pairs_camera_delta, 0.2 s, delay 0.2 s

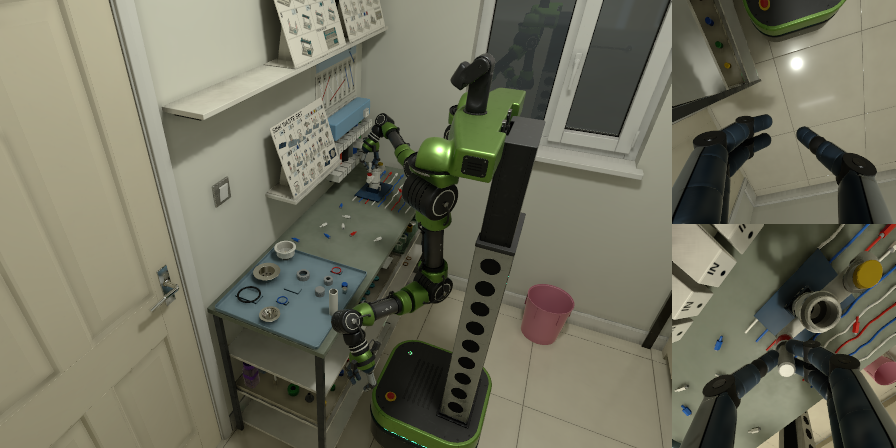R 172 -295 2265, 0 81 59, 92 -23 32, 6, tips 0 -13 145, 12 10 146, -12 10 147. L 80 509 1422, 0 83 55, 68 40 -61, 26, tips 0 22 146, 12 -21 146, -12 -21 146. Base. Camera 1980, 0 -83 -56

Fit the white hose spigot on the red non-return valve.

R: position x=+0 y=+8 z=+5 rotation rx=+0.7 ry=-0.4 rz=+0.2 grip=-6 thumb thumb_x=+0 thumb_y=+6 thumb_z=-2 index index_x=+0 index_y=-5 index_z=-2 middle middle_x=+0 middle_y=-6 middle_z=-2 | L: position x=+0 y=+0 z=+0 grip=-1 index index_x=+0 index_y=+0 index_z=+0 middle middle_x=+0 middle_y=+0 middle_z=+0 | base forward=+0 left=+0 turn_left=+0.0
